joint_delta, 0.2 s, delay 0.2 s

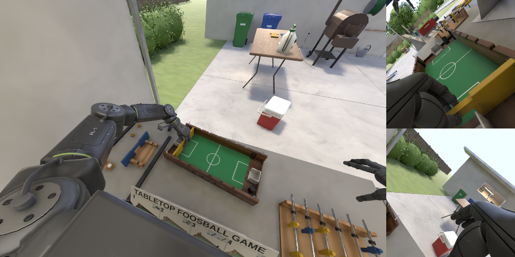R joints 87 108 -100 129 -104 19 -173, 429 -367 294, 38 14 -91, 86 31 41, 81, tips 13 -10 103, 18 89 104, 3 89 105, -11 90 102, -24 88 86. L joints 71 42 -106 58 141 -60 -104, 525 239 67, -2 -7 -100, 10 99 -8, 5, tips 12 -29 105, 20 -46 106, 4 -47 105, -9 -36 47, -18 -35 42. Torso joints 793. Base. Camera 126 28 681, 62 24 -75, 36 -93 0

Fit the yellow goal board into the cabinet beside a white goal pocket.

R500500501500501501500500 L494502514501488498505502t500501500i500498500m500498500r500500500l500500500 B500500500
